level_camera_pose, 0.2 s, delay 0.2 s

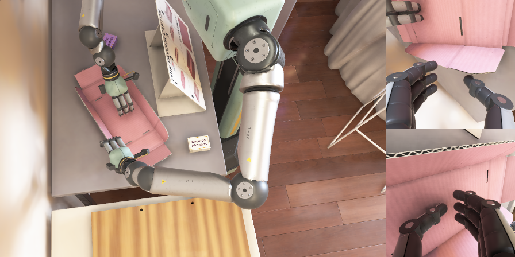R -165 1260 605, 25 86 -44, 43 -51 -75, 10, tips 0 -15 144, 23 13 147, 0 13 147, -23 13 147. L -193 1213 412, -48 70 53, 19 67 -72, 44, tips 0 32 145, 23 -30 146, 0 -30 146, -23 -30 146. Base. Camera 1285, 8 92 39, 100 -8 0
R459815401525586456543449425010t500500500i500500500m500500500r500500500 L452803353452570553519567428044t500500500i500500500m500500500r500500500 B500500500

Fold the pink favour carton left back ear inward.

R459817402525586456543450425025t500486504 L462804358451570552526568432045
